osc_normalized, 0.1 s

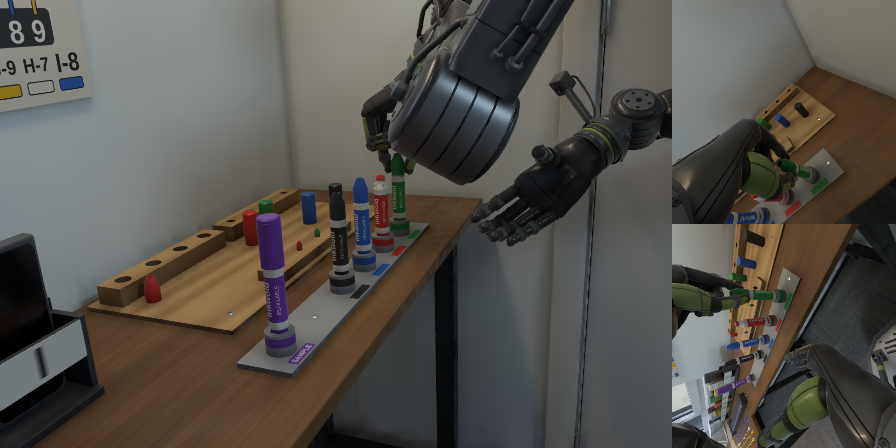R 233 113 840, -6 100 8, 61 10 -79, 96, tips 15 -12 123, 21 106 124, 4 106 125, -13 107 122, -28 104 102. L 411 112 850, 0 0 -100, -97 -23 0, 5, tips 16 -32 124, 16 -61 126, 7 -43 70, -10 -40 63, -22 -40 56. Camera -161 775 1045, 70 -65 -30, -70 -71 -6

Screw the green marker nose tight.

[0.000, 0.000, 0.000, 0.000, 0.000, 0.000, -1.00, 0.000, 0.000, 0.000, 0.000, 0.000, 0.000, 0.000, 0.000, 0.000, 0.000, 0.000, 0.000, 0.000, 0.000, 0.000, 0.000, 0.000, 0.000, 0.000, 0.000, 0.000, 1.00, -0.009, -0.002, 0.000, 0.000, 0.000, 0.000, 0.000, 0.000, 0.000, 0.000, 0.000, 0.000, 0.000, 0.000, 0.000]
